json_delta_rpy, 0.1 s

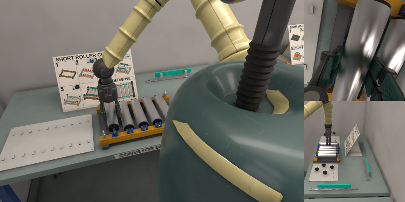R 631 -104 77, 0 0 -100, -55 -84 0, 49. Base. Camera -18 331 659, 55 -62 -56, -75 -66 -2

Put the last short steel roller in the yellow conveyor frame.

{"arm": {"position": {"x": -0.3, "y": -0.4, "z": -3.4}, "rotation": {"roll": 0.3, "pitch": -0.1, "yaw": 0.3}, "grip": 0.35}}
